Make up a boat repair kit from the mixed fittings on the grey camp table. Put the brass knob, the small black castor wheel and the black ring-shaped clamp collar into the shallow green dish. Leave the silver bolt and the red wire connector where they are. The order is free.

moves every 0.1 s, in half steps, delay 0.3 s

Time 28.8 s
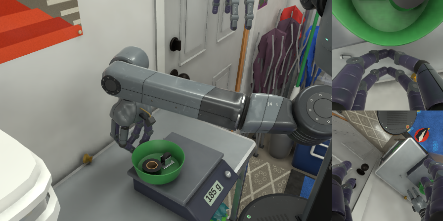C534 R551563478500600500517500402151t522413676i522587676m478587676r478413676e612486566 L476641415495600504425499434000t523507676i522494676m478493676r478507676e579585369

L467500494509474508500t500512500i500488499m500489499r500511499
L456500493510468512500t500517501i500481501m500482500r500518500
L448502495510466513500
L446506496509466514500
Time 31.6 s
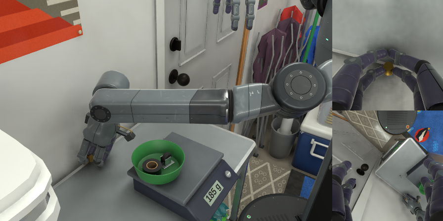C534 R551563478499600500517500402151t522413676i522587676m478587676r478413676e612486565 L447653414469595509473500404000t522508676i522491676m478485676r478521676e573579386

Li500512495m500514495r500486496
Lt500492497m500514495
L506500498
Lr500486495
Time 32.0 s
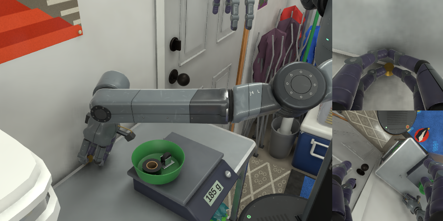C534 R551564478500600500517500402151t522413676i522587676m478587676r478413676e612486566 L447653414469595509474500404000t522507675i522493675m478488676r478520676e573579386

L506502498
hold
hold
L512502498499498498500
L519500500499496496500
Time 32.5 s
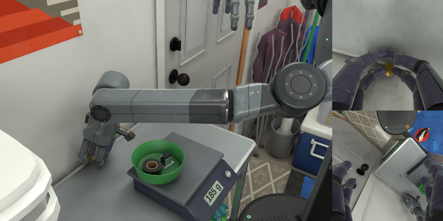C534 R551563478500600500517500402151t522413676i522587676m478587676r478413676e612486566 L447653414469595509473500404000t522507676i522492675m478489676r478520676e573579386

L528498502498492492500t500494497i500510496m500509496r500490497
L536498501496490489500i500509496m500507497r500492497
L542498501497488484500i500510496m500508496r500491497
L546500500498488482500t500493497i500511495m500510496r500489496
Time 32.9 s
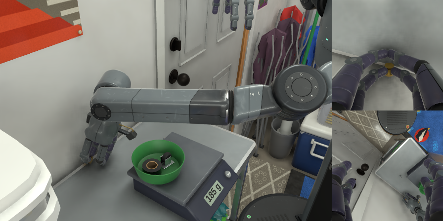C534 R551564478500600500517500402151t522413676i522587676m478587676r478413676e612486566 L450653415473596506478500403000t522507676i522492675m478492675r478517675e573581384

L549504502499488484500i500512495
L548506500497488484500
L542508500497488484500
L535508499500490485500i500511495
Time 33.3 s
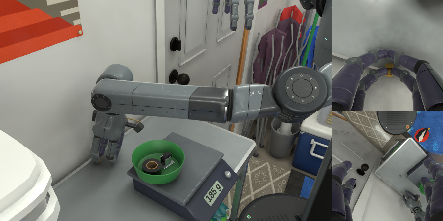C534 R551564478500600500517500402151t522413676i522587676m478587676r478413676e612486565 L458652416482598503485500401000t522507675i522492675m478492675r478517675e574582382

R500502500 L527510500500494487500t500499498i500504497m500503497r500494497
L519510500499496490500t500511500i500491500m500491500r500503500
Lt500518501i500482501m500483501r500509501
Lt500517501i500482501m500482502r500511502
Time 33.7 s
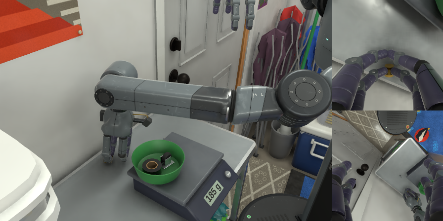C534 R551563478500600500517500402151t522413676i522587676m478587676r478413676e612486566 L465652416491600501493500400000t522508675i522492675m478491675r478517675e574582382

L504502499i500487501r500510501
Lm500495500r500504500
hold
Lr500499500
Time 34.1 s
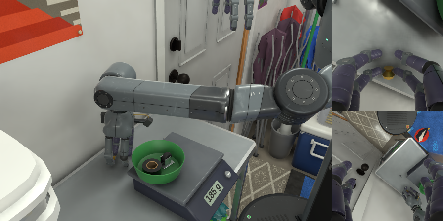C534 R550564478500600500517500402151t522413676i522587676m478587676r478413676e612486566 L466654417493600500493500400031t522526676i522476676m478474676r478526676e574582383

L508496493
L510496491
L510498493
hold
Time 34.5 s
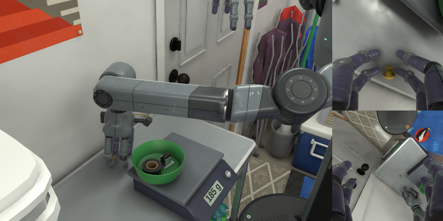C534 R551564478500600500517500402151t522413676i522587676m478587676r478413676e612486565 L466653417493600500493500400034t522526676i522474676m478473676r478527676e574582382

hold
hold
L498506501t500497500i500504500m500503500r500497500
L497510499t500495500i500505500m500505500r500495500
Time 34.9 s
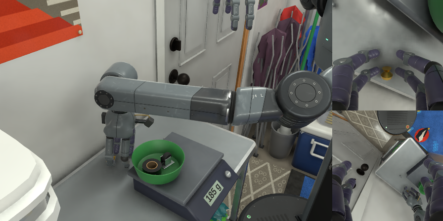C534 R551563478500600500517500402151t522413676i522587676m478587676r478413676e612486566 L467653416493600500493500400034t522526676i522474676m478473676r478527676e574582382

L499510498t500495500i500505500
L501508497500500500500t500495500i500505500m500505500r500495500
Lt500495500i500505500m500505500r500495500
Lt500495500m500505500r500495500
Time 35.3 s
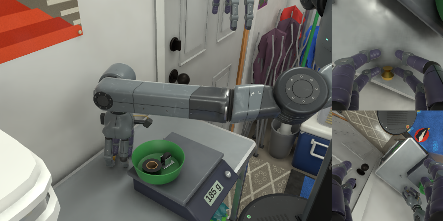C534 R550564478500600500517500402151t522413676i522587676m478587676r478413676e612486566 L465655416493600500493500400025t522522676i522478676m478477676r478523676e574581384

Lt500495500i500505500m500505500r500495500
Lt500495500i500505500m500505500r500495500
Lt500495500m500500499r500499500
Lt500495500i500505500m500500499
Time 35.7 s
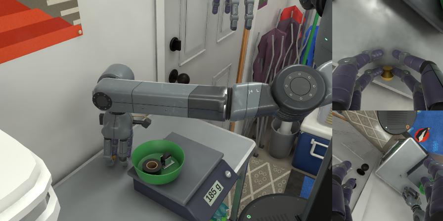C534 R551564478500600500517500402151t522413676i522587676m478587676r478413676e612486565 L465655416493600500493500400014t522516676i522483676m478482676r478518676e573581385

Lt500495500i500505500r500500499
Lt500495500
Lt500495500i500505500m500499500
L506504498i500505500
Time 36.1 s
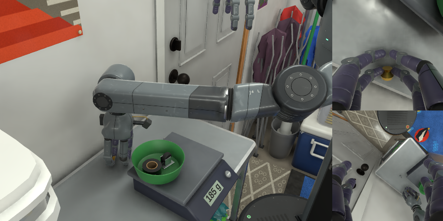C534 R551564478500600500517500402151t522413676i522587676m478587676r478413676e612486566 L465655416493600500493500400001t522509676i522489676m478482676r478518676e573581385

Lt500498499i500503499m500503499r500496499
Lt500493496i500510495m500512496r500488496
Lt500488494i500517491m500519493r500482493
Lt500488494i500518491m500519493r500481492
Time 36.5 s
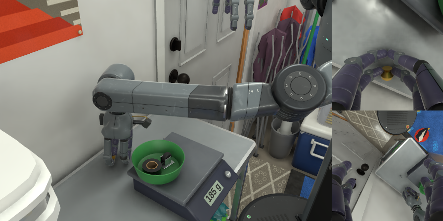C534 R551564478500600500517500402151t522413676i522587676m478587676r478413676e612486566 L465655416494600500493500400000t522507676i522491676m478481676r478518676e573580385

Lm500518492
hold
L508498498
L508472498m500517493
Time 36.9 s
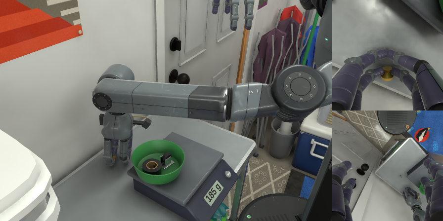C534 R551564478500600500517500402151t522413676i522587676m478587676r478413676e612486566 L465655416493600500493500400000t522506675i522492675m478484675r478516675e573581385

L507440496500500500500
L512412492501504496500
L508520500500500500500
hold
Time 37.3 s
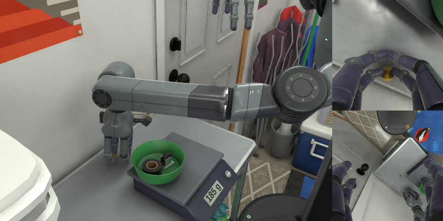C534 R551564478500600500517500402151t522413676i522587676m478587676r478413676e612486566 L465649416494600500493500400000t522506675i522492675m478484675r478516675e573580382

hold
L499492498
hold
hold
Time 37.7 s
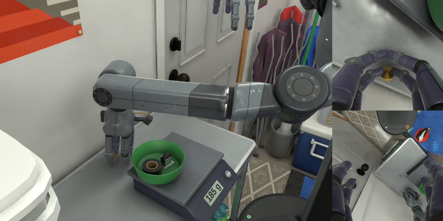C534 R551563478500600500517500402151t522413676i522587676m478587676r478413676e612486566 L466651416493600500493499400000t522506675i522492675m478484675r478516675e573580383

L506500498
hold
hold
hold
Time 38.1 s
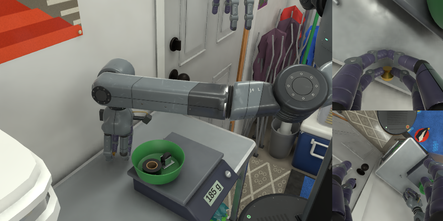C534 R551564478500600500517500402151t522413676i522587676m478587676r478413676e612486566 L466651416494600500493499400000t522506675i522492675m478484675r478516675e573580383

hold
hold
hold
hold
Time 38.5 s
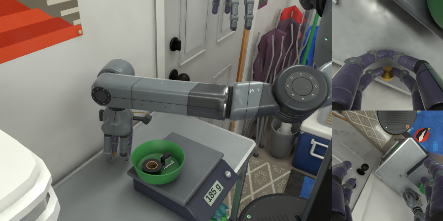C534 R551564478500600500517500402151t522413676i522587676m478587676r478413676e612486565 L466651416494600500493499400000t522506675i522492675m478484675r478516675e573580383

L506470498
L510440497
L516416491501504497500
L526406483500508492500
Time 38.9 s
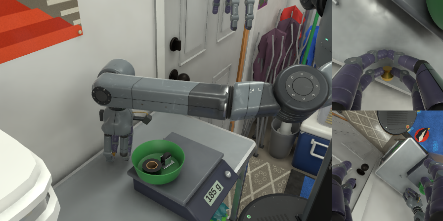C534 R551564478500600500517500402151t522413676i522587676m478587676r478413676e612486566 L466649416494600500493499400000t522506675i522492675m478484675r478516675e573579382

L538406475500514485500
L551414469498516482500
L563432461498516480500
L572450455498518480500
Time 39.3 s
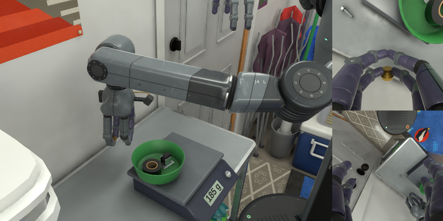C534 R551564478500600500517500402151t522413676i522587676m478587676r478413676e612486565 L470630413499600500487499401000t522506675i522492675m478484675r478516675e573574376

L579466444496518480500
L582474439496518480500e515482453
L582486441496518480500e517468447
L581494443496516480500e519468448
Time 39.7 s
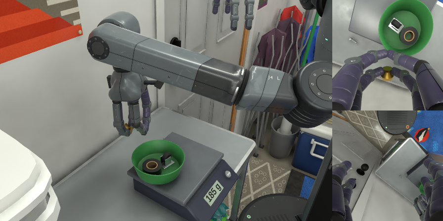C534 R551564478500600500517500402151t522413676i522587676m478587676r478413676e612486566 L488617402513599496473499404000t522506675i522492675m478484675r478516675e577573365

L580504446495512485500e526482450
L571514451497508490500e529492453
L549524464e523492466
L529528478501500496500e511490482
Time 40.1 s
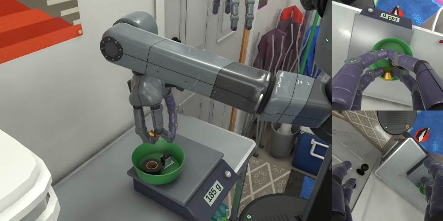C534 R551563478500600500517500402151t522413676i522587676m478587676r478413676e612486566 L505616389523597490462499407000t522506675i522492675m478484675r478516675e584569350

L512518492e499490498
hold
hold
hold
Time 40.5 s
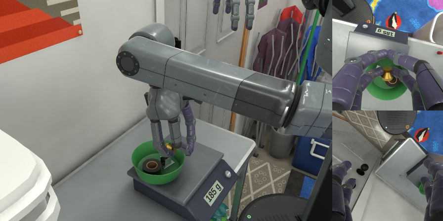C534 R551563478500600500517500402151t522413676i522587676m478587676r478413676e612486566 L511620385525596490462500408000t522506675i522492675m478484675r478516675e589567343

hold
hold
L505502494
L505504494
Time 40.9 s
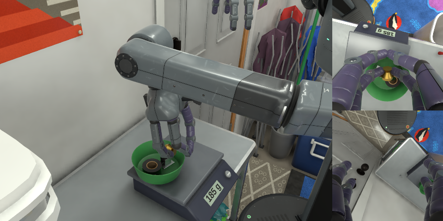C534 R550564479500600500517500402151t522413676i522587676m478587676r478413676e612486566 L510620386525596490462500408000t522506675i522492675m478484675r478516675e589567343

hold
hold
hold
L501500502
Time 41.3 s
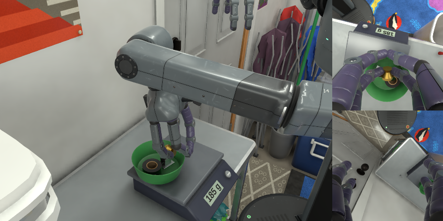C534 R551564478500600500517500402151t522413676i522587676m478587676r478413676e612486566 L510620385525596490462500408000t522506675i522492675m478484675r478516675e589567343

L501504502
L499526503e494494506
L498552501e493488504
L499558498e495490504
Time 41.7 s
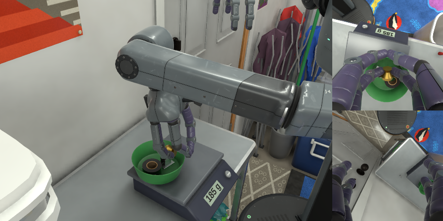C534 R551564478500600500517500402151t522413676i522587676m478587676r478413676e612486566 L510620386525596490462500408000t522506675i522492675m478484675r478516675e589567344

L503550497e495500506
L505536496
L507526496
L505516496t500495496i500511494m500512495r500487494
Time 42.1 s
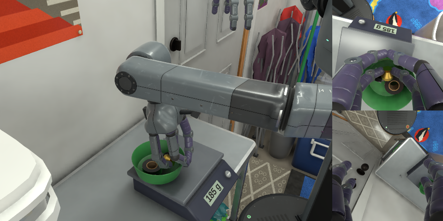C534 R550564478500600500517500402151t522413676i522587676m478587676r478413676e612487566 L509631386525596489462500408000t522506675i522492675m478484675r478516675e588566344

L503508497t500507499i500497498m500502499r500498498
L501508497t500515501i500486501m500494501r500506501
Lt500515502i500484502m500493502r500507501
Lm500492501r500508501
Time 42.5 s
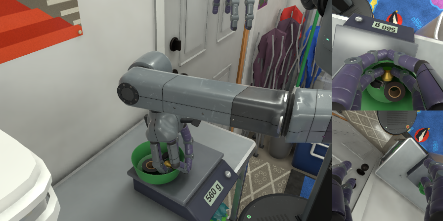C534 R551563478500600500517500402151t522413676i522587676m478587676r478413676e612486566 L510635386525596490462500408000t522510674i522492674m478483675r478517675e589567343

Li500494501m500494501r500507501
Lm500495501r500506501
Lm500496501r500505501
hold
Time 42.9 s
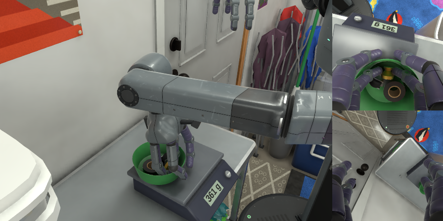C534 R551564478500600500517500402151t522413676i522587676m478587676r478413676e612487566 L509635386525596490462500408026t522523676i522477676m478477676r478523676e588568344

L505500496
hold
Lr500502501
L504502499m500499500r500501500
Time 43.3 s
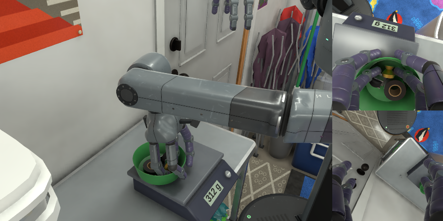C534 R551564478500600500517500402151t522413676i522587676m478587676r478413676e612486566 L509635386525596490462500408027t522523676i522477676m478476676r478525676e589567343

hold
Lr500499500
L502490499m500500501
L502466499m500501500
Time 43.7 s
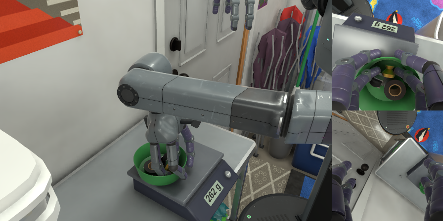C534 R551563478500600500517500402151t522413676i522587676m478587676r478413676e612486566 L510635386525596490462500408027t522523676i522477676m478475676r478525676e589568344

L504442501t500507500i500493500m500494500r500506500
L511426501501500502500t500516499i500484500m500486499r500514499e495462497
L525422499t500524500i500477500m500478500r500522500e506450486
L542424495503500503500t500525500i500474500m500475500r500525500e522444470
